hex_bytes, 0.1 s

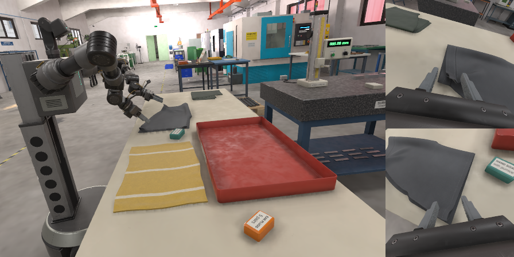R -285 372 1179, 53 76 38, 58 1 -81, 55. L -255 372 1625, 86 50 8, 9 0 -100, 55. Base. Camera 444, -2 35 94, 100 7 0

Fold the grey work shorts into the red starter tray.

84F8147C27EF76C82180F8438087A47FD769802806800800800
